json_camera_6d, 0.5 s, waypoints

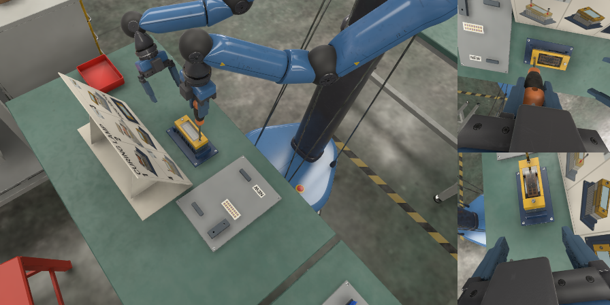R -208 -205 1094, 33 78 53, -76 55 -34, 92. L -83 -124 918, -5 49 87, -62 -70 36, 31. Base. Camera 1824, 5 -48 -88
{"right": {"position": [-0.208, -0.205, 1.094], "rotation": [0.556, 0.288, -0.779, -0.762, 0.550, -0.341], "gripper": 0.092}, "left": {"position": [-0.083, -0.124, 0.918], "rotation": [-0.785, 0.519, -0.338, -0.618, -0.700, 0.359], "gripper": 0.031}, "base": [0.000, 0.000, 0.000]}

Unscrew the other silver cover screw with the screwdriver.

{"right": {"position": [-0.208, -0.204, 1.094], "rotation": [0.556, 0.288, -0.780, -0.762, 0.551, -0.340], "gripper": 0.092}, "left": {"position": [-0.085, -0.121, 0.921], "rotation": [-0.363, 0.811, -0.458, -0.931, -0.337, 0.140], "gripper": 0.000}, "base": [0.000, 0.000, 0.000]}
